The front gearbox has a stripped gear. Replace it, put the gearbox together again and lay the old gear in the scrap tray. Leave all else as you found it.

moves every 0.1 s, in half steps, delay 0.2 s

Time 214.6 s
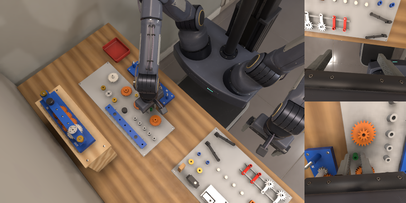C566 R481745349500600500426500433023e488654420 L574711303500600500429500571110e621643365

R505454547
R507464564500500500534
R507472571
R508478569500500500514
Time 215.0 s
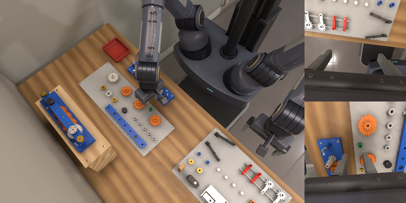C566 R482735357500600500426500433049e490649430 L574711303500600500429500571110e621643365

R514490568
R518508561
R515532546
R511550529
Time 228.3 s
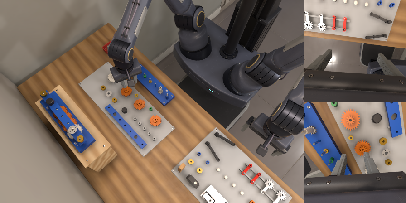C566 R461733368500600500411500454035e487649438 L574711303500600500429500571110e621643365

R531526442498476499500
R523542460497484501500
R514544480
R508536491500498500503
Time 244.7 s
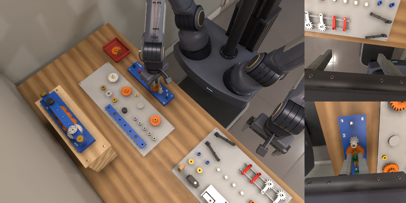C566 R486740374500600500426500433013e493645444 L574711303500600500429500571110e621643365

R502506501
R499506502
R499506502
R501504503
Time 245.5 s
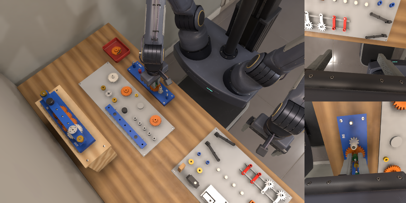C566 R486742374500600500426500433013e492646443 L574711303500600500429500571110e621643365

R502500501500500500510
hold
hold
hold
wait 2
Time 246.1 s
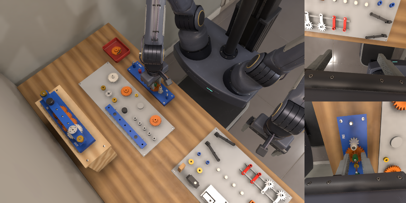C566 R486742374501600500426500433023e492646443 L574711303500600500429500571110e621643365

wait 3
R499480502
R499460502500500500508
R497450489
R493454473500500500519
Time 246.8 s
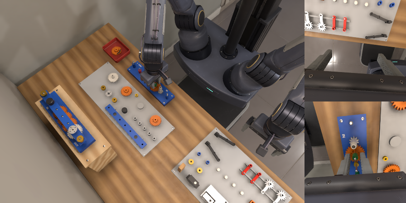C566 R486738374500600500426500433023e493645445 L574711303500600500429500571110e621643365

R488470449
R488488433500500500518
R496504424
R505512422499500502506
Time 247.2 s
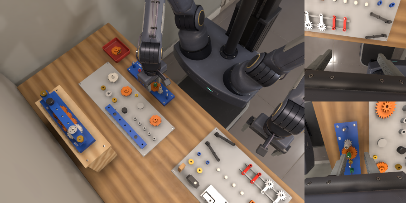C566 R484732365501600500426501433048e491647438 L574711303500600500429500571110e621643365

R510516423
R509516424498500499506
R507514423498500499500
R506518425
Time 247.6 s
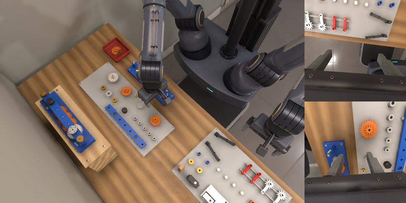C566 R485735348500600500426501433060e490652423 L574711303500600500429500571110e621643365

R504532445
R501548466
R499546486
R499536497497500501505
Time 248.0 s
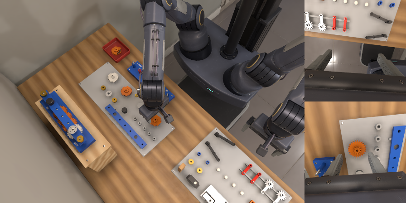C566 R486741336501600500426501433060e489658410 L574711303500600500429500571110e621643365

R501522503
R501514503500500500500
R501508503
hold
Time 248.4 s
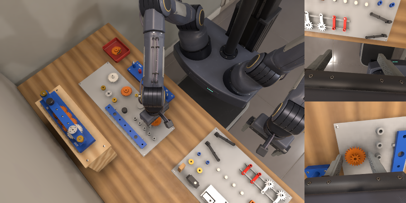C566 R486747335500600500426500433063e489660408 L574711303500600500429500571110e621643365

R501500503500500500497
hold
hold
hold
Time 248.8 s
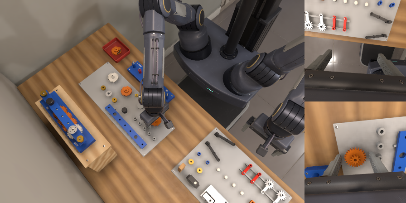C566 R486748335500600500426500433062e489660408 L574711303500600500429500571110e621643365

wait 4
R498498503
hold
hold
hold
R501500503500500500485
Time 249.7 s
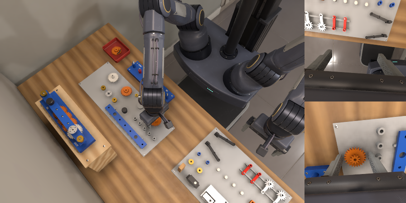C566 R486748335500600500426500433062e488660408 L574711303500600500429500571110e621643365

hold
hold
hold
hold
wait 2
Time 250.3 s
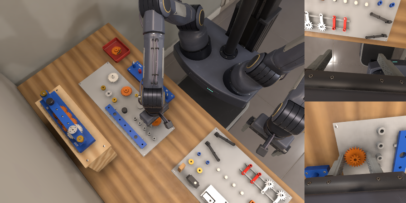C566 R486748335500600500426500433050e488660408 L574711303500600500429500571110e621643365

hold
R501480503
R500462504
R498448511
R494450522
R491460543
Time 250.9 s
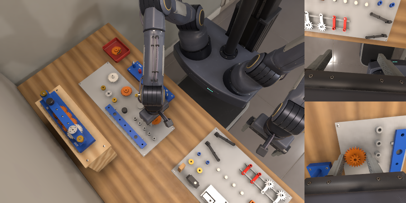C566 R486742336500600500426500433050e489658410 L574711303500600500429500571110e621643365

R485474563
R482484571
R482484571
R484486572
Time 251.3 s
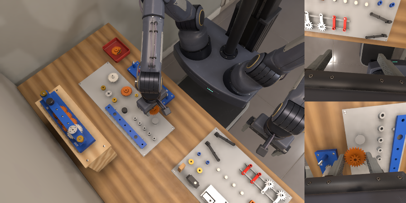C566 R483736347500600500426500433050e489653422 L574711303500600500429500571110e621643365

R484486572
R481486572
R482484571
R491490571
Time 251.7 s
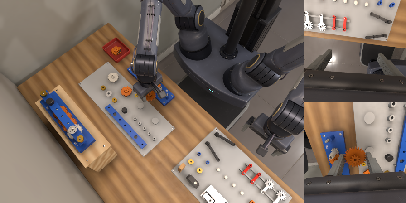C566 R479733362500600500426500433050e489648435 L574711303500600500429500571110e621643365

R501496570
R511502569
R514510559500502500500
R511516541
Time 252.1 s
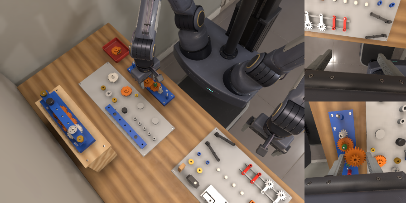C566 R479732376500600500426500433050e493645448 L574711303500600500429500571110e621643365

R505518519500500500500
R500516507
R501514503
R501508503
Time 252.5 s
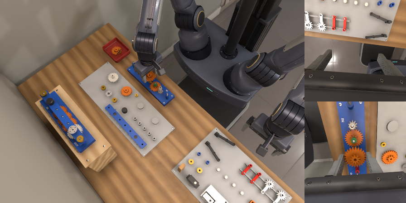C566 R480736381500600500425500433050e494644451 L574711303500600500429500571110e621643365

R501504503
hold
R502500501
hold
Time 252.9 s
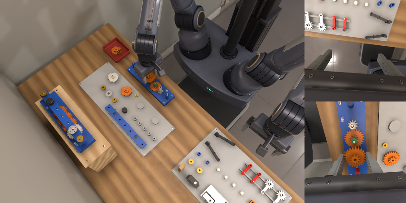C566 R480737381500600500425500433050e494645451 L574711303500600500429500571110e621643365

hold
hold
R500500500
R500502500
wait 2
R501502503
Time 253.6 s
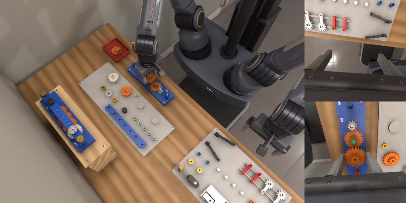C566 R480738381500600500425500433050e493645450 L574711303500600500429500571110e621643365

R502504501
R500506500
R501506503
R501508503
R499510502
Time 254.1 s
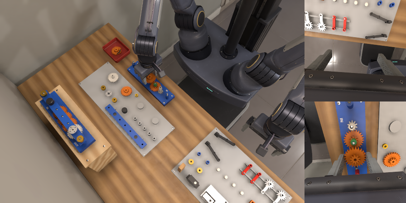C566 R480739381500600500425500433050e493645450 L574711303500600500429500571110e621643365

R499508502
R502506501
R502506501
R502504501
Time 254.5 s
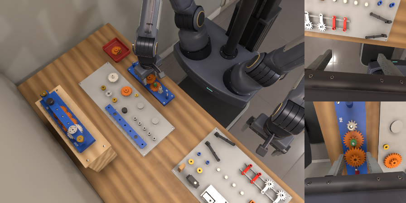C566 R480741381501600500425500433050e492645449 L574711303500600500429500571110e621643365

R502506501
R502506501
R502506501
R502506501
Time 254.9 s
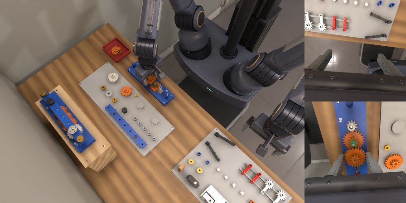C566 R480742381500600500425500433050e492645448 L574711303500600500429500571110e621643365

R501506503
R499506502
R500506500
R502506501
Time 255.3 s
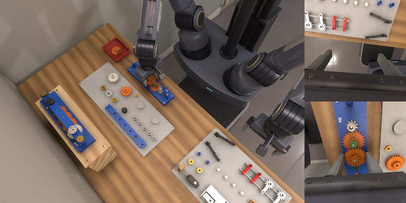C566 R480743381500600500425500433050e492645448 L574711303500600500429500571110e621643365

R502506501
R500506500
hold
hold
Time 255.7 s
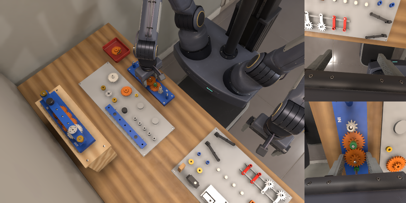C566 R480745381500600500425500433050e491646447 L574711303500600500429500571110e621643365

R502498501
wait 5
R501500503500500500514
R501500503500500500511
hold
hold
hold
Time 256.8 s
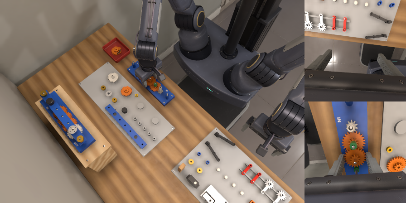C566 R480745381500600500425500433050e491646447 L574711303500600500429500571110e621643365

hold
R500498500
hold
hold
hold
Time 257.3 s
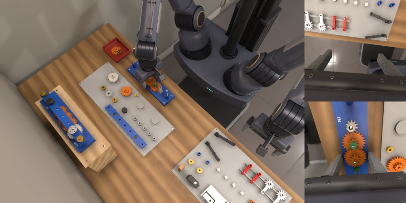C566 R480745381500600500425500433061e491646447 L574711303500600500429500571110e621643365

R501480503
R501462503500500500488
R494448494
R484452484500500500467
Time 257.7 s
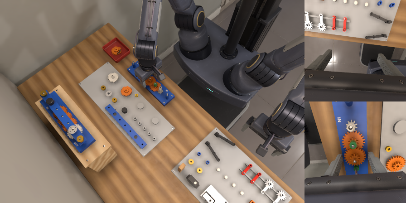C566 R480741381500600500425500433061e492645449 L574711303500600500429500571110e621643365

R470472469
R458494457500498500468
R450514450
R450524450500500500496
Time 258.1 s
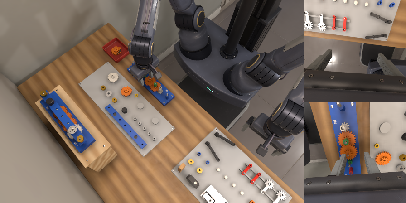C566 R474735375501600500426500433028e490646445 L574711303500600500429500571110e621643365

R460536461
R471544474
R486542488
R498532496
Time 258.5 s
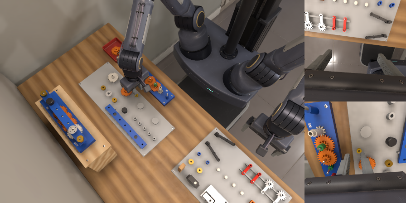C566 R465742366501600500426501433024e484651435 L574711303500600500429500571110e621643365

R502522501
R501514503
R501508503
R499504502
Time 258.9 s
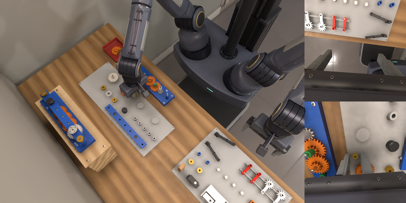C566 R465748365501600500426501433024e483653432 L574711303500600500429500571110e621643365

hold
hold
hold
R502498501500500500486
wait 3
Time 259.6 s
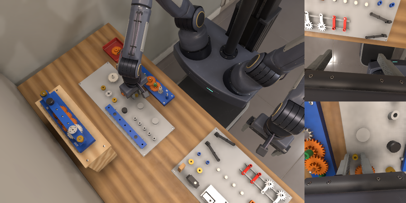C566 R465749365501600500426501433024e483653432 L574711303500600500429500571110e621643365

hold
hold
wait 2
R501482503
R501466503
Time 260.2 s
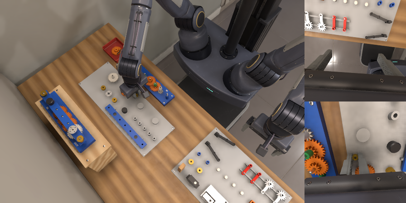C566 R465749365501600500426501433013e483653432 L574711303500600500429500571110e621643365

R506452506
R512450511
R524452526
R535462536
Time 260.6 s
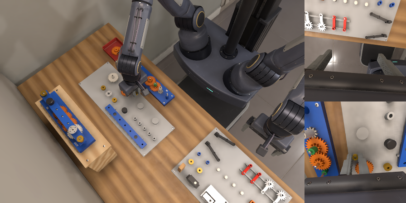C566 R466742366501600500426501433013e485650436 L574711303500600500429500571110e621643365

R540470544
R541474545500500500500
R543484546
R541496542
